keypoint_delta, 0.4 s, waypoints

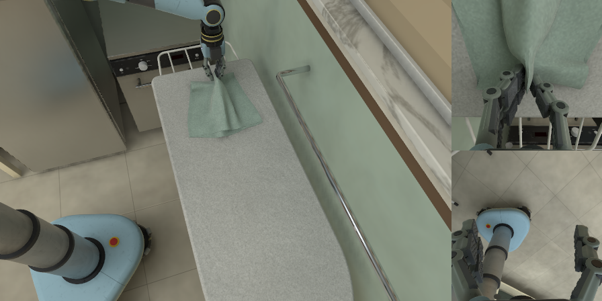R -242 605 -260, 1 100 0, -46 0 -89, 104. L -10 742 685, 5 99 -13, -97 1 -26, 4. Camera 1660, 3 88 48, 100 -4 0

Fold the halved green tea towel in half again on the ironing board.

R500500500 L493505527495502535486502533
